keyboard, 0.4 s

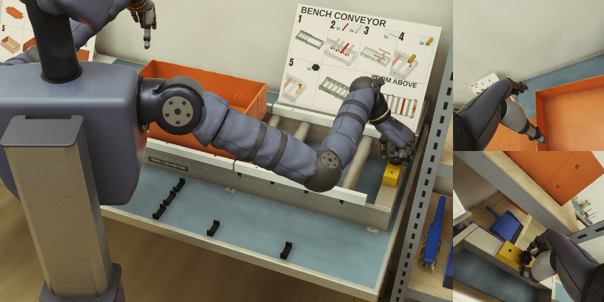R 427 1010 1237, 0 100 0, 91 0 -41, 22, tips 16 23 125, 14 74 126, 7 45 69, -10 42 61, -21 41 56. L -236 798 1553, 0 100 0, -3 0 -100, 96, tips 15 12 123, 21 -106 124, 4 -106 125, -13 -107 122, -28 -104 102. Base. Camera 1132, -1 62 79, 100 2 0

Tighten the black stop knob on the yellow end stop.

R> x13 thumb -19 11 0 index 19 -11 0
